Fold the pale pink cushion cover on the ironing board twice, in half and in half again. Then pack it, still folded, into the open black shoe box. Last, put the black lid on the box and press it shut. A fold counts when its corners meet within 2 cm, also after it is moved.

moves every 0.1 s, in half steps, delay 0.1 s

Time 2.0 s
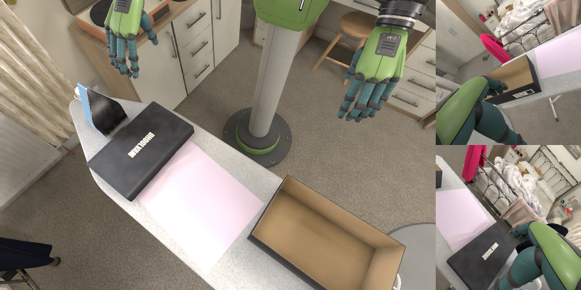C562 R456595368500600499468499405096t515488623i521606624m504606625r487607622l472604602e438595456 L573599338500600501531499595096t515512623i521394624m504394625r487393622l472396602e659587364

hold
Lt507496501i500497499m500499500
Lt537474501i501491496m500491499r500496499
Lt558443487i503475486m500478495r499487495l497496497
Lt551418467i505470479m500461483r497472485l494491493
Lt511411453i505470475m500464479r496469480l490484486
Lt486438464i503484485r496479484l491484485
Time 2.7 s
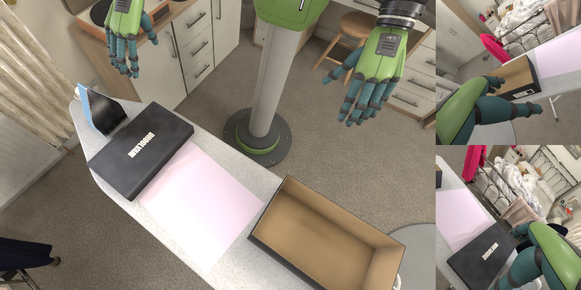C562 R456595368500600499468499405096t515488623i521606624m504606625r487607622l472604602e438595456 L573599338500600501531499595083t564476619i523379617m504378623r487384619l471395602e659587364

Li501495495m501491491l494492492
Lt489491496i499501502m500499499r499498498
Lt494505505i493526519m499521514r500511509l499501500
Lt491520511i491558527m499574519r503553521l502523512
Lt482535511i493579520m501601485r506591498l510562505
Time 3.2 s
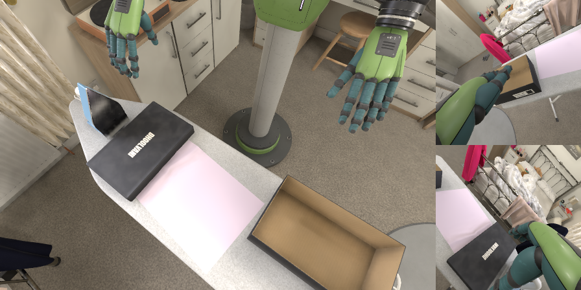C562 R456595368500600499468499405096t515488623i521606624m504606625r487607622l472604602e438595456 L573599338500600501531499595026t559400578i524366607m504352608r483360603l462383592e659587364

Lt471544501i497564506m503580456r507585458l515575476
Lt473537494i499535498m502536457r504548450l512551456
Li501515497r502512468
Lt490512498i501507498m501502493
Lt497503499i501505499r500500494l501500495
